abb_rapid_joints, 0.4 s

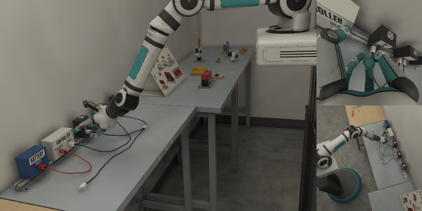R joints -19 79 70 60 -34 74, 815 137 84, 78 -24 -58, -44 -87 -22, 61, tips 0 -74 147, -12 4 125, 12 17 147, 13 -17 93, -20 -6 146. Torso joints 888. Base. Camera 178 1300 610, 27 -91 -33, -96 -26 -7
MoveAbsJ [-19.4,79.5,70.5,60.2,-34.3,74.0], vmax, fine, tool0;
g_MoveTo 61.0;
Set_thumb [0.0,-73.6,146.7];
Set_index [-12.2,3.9,125.2];
Set_middle [12.4,16.7,146.9];
Set_ring [12.6,-16.8,92.8];
Set_little [-19.6,-5.8,146.4];
Set_torso [887.7];
Set_base [0.0,0.0,0.0];

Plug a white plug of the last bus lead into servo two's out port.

MoveAbsJ [-19.4,72.8,75.2,66.2,-17.4,63.2], vmax, fine, tool0;
g_MoveTo 60.8;
Set_thumb [0.0,-73.3,146.2];
Set_index [-13.0,4.1,124.3];
Set_middle [13.0,16.7,146.6];
Set_ring [12.6,-16.7,93.1];
Set_little [-19.4,-5.8,146.4];
